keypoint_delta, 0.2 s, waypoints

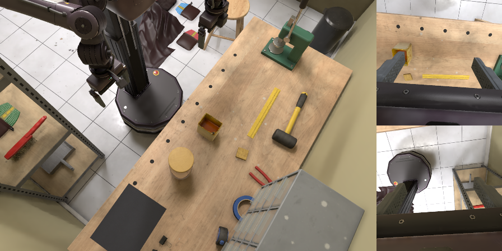R -225 791 422, 3 100 -3, -60 0 -80, 110. L 107 759 645, 0 100 0, 58 0 81, 110. Camera 1157, 3 93 36, 100 -3 0

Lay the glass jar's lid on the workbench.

R529522483518500479507496488 L501501500501500501501499501
